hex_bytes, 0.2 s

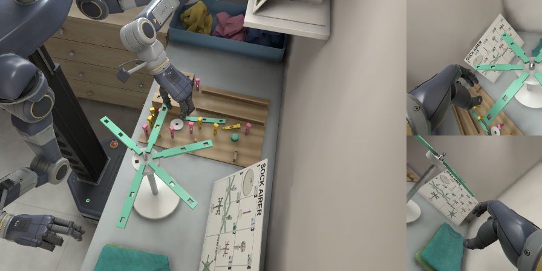R -331 847 188, 56 81 -17, 82 -57 0, 70, tips 15 4 125, 24 89 126, 6 89 125, -10 40 66, -21 39 60. L -56 737 527, 0 100 -1, -84 1 54, 32, tips 15 -23 125, 24 -70 126, 7 -70 126, -10 -40 66, -22 -40 59. Base. Camera 1893, 3 86 51, 100 -3 0

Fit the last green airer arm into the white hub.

8008008008008008004388008008008008008008008008008008008008008008005F88708758007EE95EAB6800800800800800800800800800800800800800800800800800800
